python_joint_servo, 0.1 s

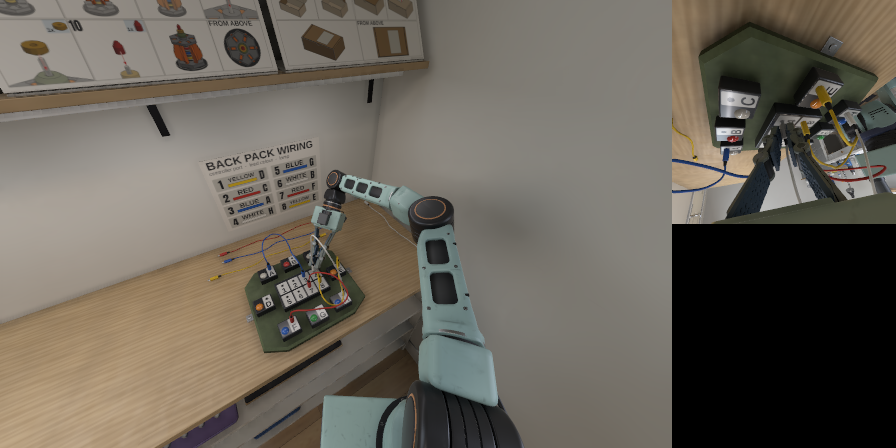R joints 14 82 71 61 -35 97 -115, 481 227 80, -63 26 -73, -39 -92 1, 11. Torso joints 380. Head 2 42. Camera 3 138 683, 74 3 -67, 4 -100 0
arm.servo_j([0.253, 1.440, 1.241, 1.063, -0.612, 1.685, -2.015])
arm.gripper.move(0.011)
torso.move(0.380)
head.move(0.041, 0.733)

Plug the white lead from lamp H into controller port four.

arm.servo_j([0.245, 1.455, 1.230, 1.054, -0.619, 1.673, -2.025])
arm.gripper.move(0.000)
head.move(0.041, 0.731)
